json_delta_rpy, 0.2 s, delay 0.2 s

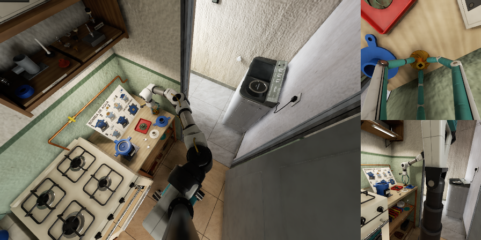R 645 -448 834, 1 -13 -99, 62 -78 11, 39, tips 0 -26 199, 22 13 200, -22 13 199. Base. Camera 18 -60 1985, 28 -36 -89, -78 -62 0

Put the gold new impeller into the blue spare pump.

{"arm": {"thumb": {"thumb_x": 0.0, "thumb_y": 0.9, "thumb_z": -0.2}, "index": {"index_x": -1.7, "index_y": -1.0, "index_z": 0.0}, "middle": {"middle_x": 1.2, "middle_y": -0.5, "middle_z": 0.0}}}
